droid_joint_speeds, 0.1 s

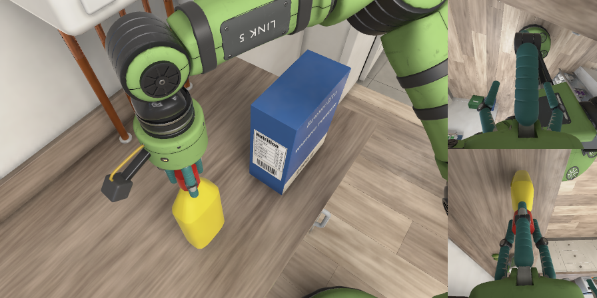R joints -28 136 32 89 -50 87 -55, 466 -330 266, 0 0 -100, -97 23 0, 35. L joints 115 7 -75 79 113 -111 80, 414 -25 321, 0 0 -100, 0 -100 0, 102. Torso joints 755. Camera 409 -100 669, -1 -57 -82, -99 10 -6

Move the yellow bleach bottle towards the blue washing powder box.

[0.02, 0.00, 0.00, 0.03, 0.01, 0.00, 0.02, 0.75, 0.00, 0.01, 0.00, 0.01, 0.00, 0.00, 0.00, 0.00, 0.000]
